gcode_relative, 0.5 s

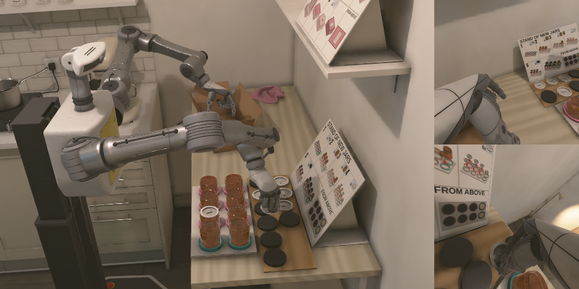R 655 -133 108, -2 -2 -100, 47 -88 1, 0, tips 18 42 122, 20 56 123, 7 48 68, -11 46 60. L 500 361 228, 4 -34 -94, -99 -13 0, 55, tips 11 -2 134, 16 -100 136, 7 -47 80, -11 -44 71. Base. Camera 539 -1391 1101, -3 86 -50, 100 1 -5

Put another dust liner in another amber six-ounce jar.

T1 G91 G1 X-95.0 Y37.8 Z-5.2 A-1.1 B1.6 C1.7 S0.1
T1 M100 (thumb) -1.0 0.0 -0.1
T2 G91 G1 X0.0 Y0.0 Z0.0 A0.0 B0.0 C0.0 S55.7
